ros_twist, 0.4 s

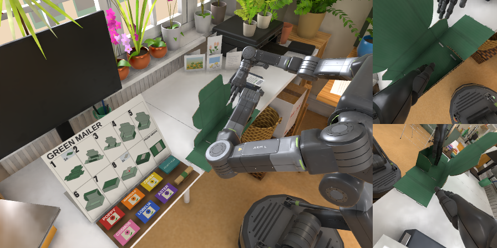R 567 -263 763, 0 -8 -100, 0 100 -8, 29, tips 56 104 74, 27 141 100, 4 154 102, -17 145 97, -40 123 85. L 371 8 780, -49 0 -87, -87 0 49, 29, tips 56 -104 74, 27 -144 97, 4 -153 102, -18 -145 97, -40 -123 85. Base. Camera 52 760 1609, 48 -54 -69, -76 -65 -2

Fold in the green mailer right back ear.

right_twist: {linear: {x: 0.003, y: 0.026, z: -0.008}, angular: {x: 0.00, y: 0.00, z: 0.00}}
right_gripper: {position: 0.029}
right_thumb: {thumb_x: 0.000, thumb_y: 0.000, thumb_z: 0.000}
right_index: {index_x: 0.000, index_y: 0.000, index_z: 0.000}
right_middle: {middle_x: 0.000, middle_y: 0.000, middle_z: 0.000}
right_ring: {ring_x: 0.000, ring_y: 0.000, ring_z: 0.000}
right_little: {little_x: 0.000, little_y: 0.000, little_z: 0.000}
left_twist: {linear: {x: 0.000, y: 0.000, z: 0.000}, angular: {x: 0.00, y: 0.00, z: 0.00}}
left_gripper: {position: 0.014}
left_thumb: {thumb_x: 0.000, thumb_y: 0.000, thumb_z: 0.000}
left_index: {index_x: 0.000, index_y: 0.000, index_z: 0.000}
left_middle: {middle_x: 0.000, middle_y: 0.000, middle_z: 0.000}
left_ring: {ring_x: 0.000, ring_y: 0.000, ring_z: 0.000}
left_little: {little_x: 0.000, little_y: 0.000, little_z: 0.000}
cmd_vel: {linear: {x: 0.000, y: 0.000}, angular: {z: 0.000}}
